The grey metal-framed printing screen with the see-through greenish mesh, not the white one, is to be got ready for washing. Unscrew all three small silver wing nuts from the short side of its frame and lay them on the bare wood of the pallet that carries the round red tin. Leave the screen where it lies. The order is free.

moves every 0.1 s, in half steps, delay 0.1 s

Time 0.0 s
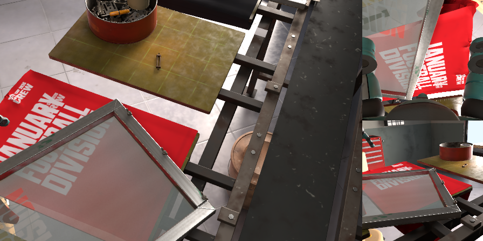C554 R390703378500600500461500592133t500420620i570540620m430540620e302595397

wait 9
R503500503
R520506514500502500500t500504500i497498500m503498500
R542512526500506500500t500507500i494496500m506496500
R564518540500508500500t500510500i491495500m509495500
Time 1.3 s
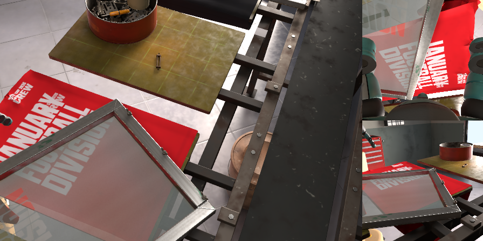C554 R392704380500600500462500593133t500422620i568539620m432539620e304595397

R579520551500512500500t500511499i491495499m509495499
R583522555500514500500t500511499i491495499m509495499
R583524555501514499500t500511499i491495499m509495499
R585524553501516499500t500511500i491495500m509495500
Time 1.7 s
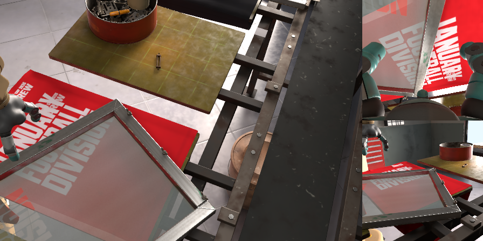C554 R411709392500600500472500596107t500436619i556532620m444532620e323599397

R585522553501518499500t500511500i490494500m510494500
R583522555500518500500t500512500i489494500m511494500
R583522555500518500500t500512500i490494500m510494500
R583522555501520499500t500512500i490494500m510494500
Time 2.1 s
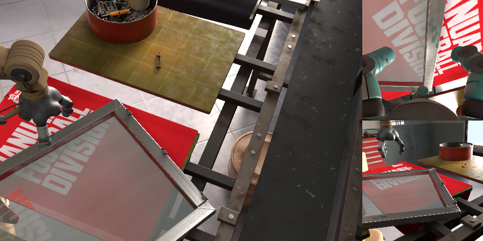C554 R429714403499600499485500599082t500450619i545526620m455526620e340606400

R583524552501520499500t500512500i490494500m510494500
R582522554501520499500t500512500i490494500m510494500
R583522555501522499500t500505500i490494500m510494500
R583522555501522499500t500505500i496497500m505497500
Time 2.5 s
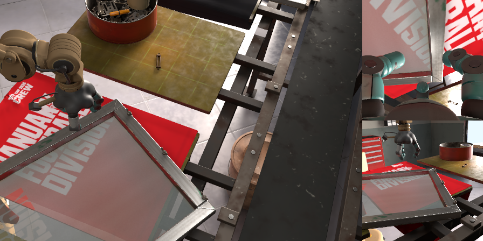C554 R446719415499600500500500600057t500462619i534520620m466520620e354616405

R583524552500522497500t500503500i495497500m505497500
R585524553499524499500i497498499m503498499
R580522552500524500500t500501500i499499500m501499500
R563516541501518499500t500501499i498499499m502499499
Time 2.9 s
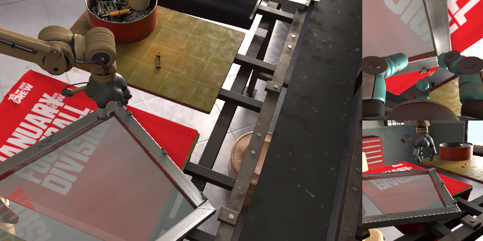C554 R462724425499600499515501599049t500465619i530518619m470517619e364626409

R542510526501518499500t500504499i495497498m506497498
R519504512500548497500t500501500i499499500m501499500
R504500504500582497500t500502500i496498499m503498499
R499498499501600499500t500498501i502501501m498501501
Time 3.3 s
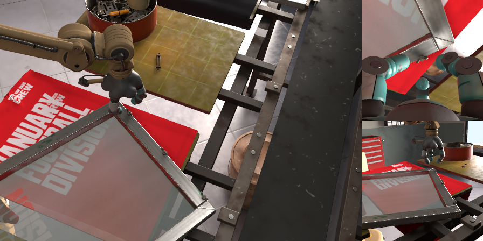C554 R470726430500600500542501591044t500467619i528516619m472516619e371635412

R499498499500604500500
R499500499500604500500
R500500500500604500500
R499498499500604500500
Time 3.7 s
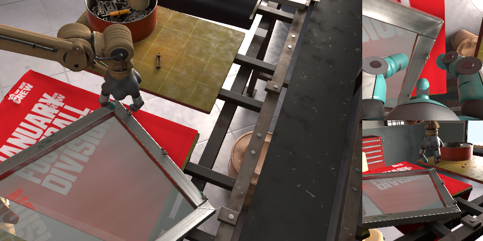C554 R470726430500600500596500528047t500466620i529517619m471517619e370635412

R499498499500604500500
R500500500500602500500
R500500500500602500500
R500498500501604499500
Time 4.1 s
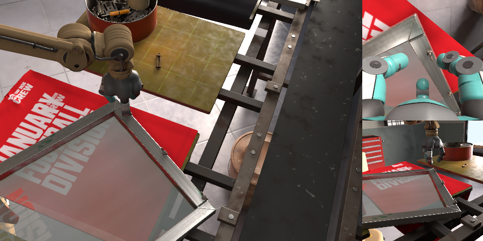C554 R470726430499600500589500454047t500466620i530517619m471517619e371635412

R499498499501604499500
R499498499500604500500
R500500500500602500500
R499500501500604500500
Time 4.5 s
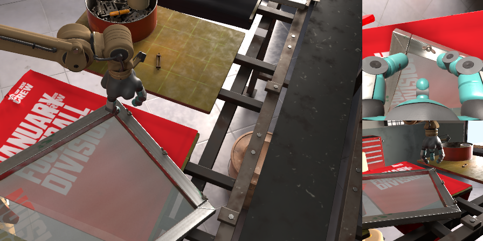C554 R470726430500600500532500405047t500466620i530517619m471517619e370635412

R497500500500604500500
R499498499500604500500
R500498500500602500500
R500498500500604500500
